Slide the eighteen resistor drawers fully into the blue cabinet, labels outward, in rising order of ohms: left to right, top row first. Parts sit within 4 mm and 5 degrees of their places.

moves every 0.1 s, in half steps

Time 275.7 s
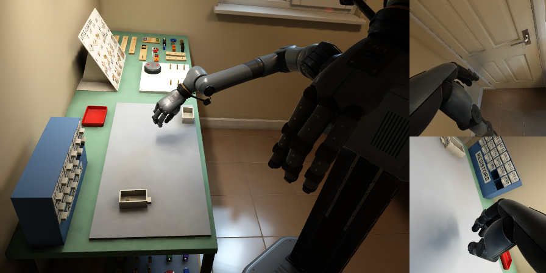C538 R479686508469593519429491430020t517529623i525565625m506565625r487541567e593620534 L538561324500600500576499565096t517513622i529394623m506393625r482393621e634558318

R533500567502466498500e518476510
R531500565502464498500e522524492
R531500561502464498500e514538486
R533502559500464498500
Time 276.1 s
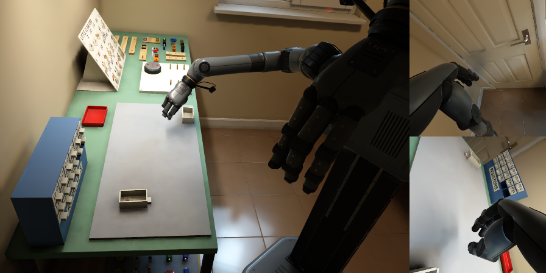C538 R486685524465593512453494412020t517529623i525565625m506565625r487541567e597621534 L538561324500600500576499565096t517513622i529394623m506393625r482393621e634558318

R533502559500464498500
R531502557500464498500
R529504558500462498500
R529504558500462498500
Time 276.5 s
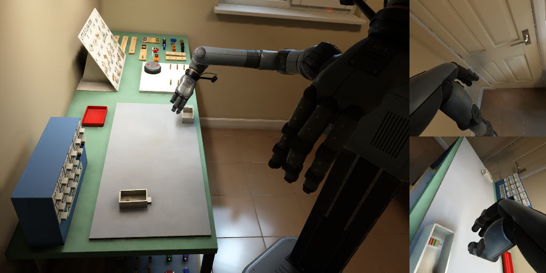C538 R492686535464593504475494403020t517529623i525565625m506565625r487541567e594623533 L538561324500600500576499565096t517513622i529394623m506393625r482393621e634558318

R529504558500464498500
R529506556500464498500
R529512556502464498500
R527516552500466498500
